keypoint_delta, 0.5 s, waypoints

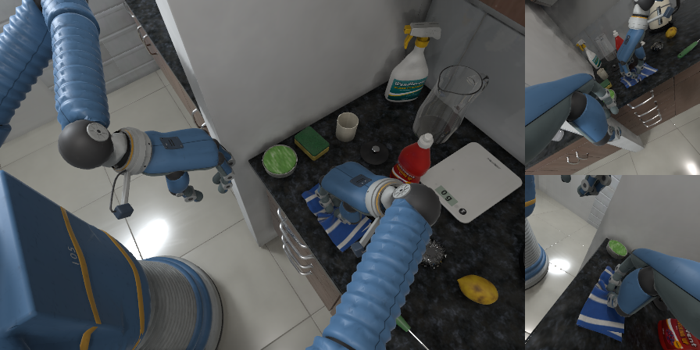R 120 842 342, 0 100 0, -52 0 86, 1, tips 29 68 190, 40 95 196, 10 96 195, -19 65 98. L -204 703 358, -1 100 0, -86 -1 -52, 36, tips 26 -43 198, 42 -105 200, 11 -106 199, -18 -65 107. Camera 865, -9 87 48, 99 10 0

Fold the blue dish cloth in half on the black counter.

R500503499498500504502500496t500503502i501493500m500493500r500502492 L500500500503500503496500498t500500500m500500501r500500500
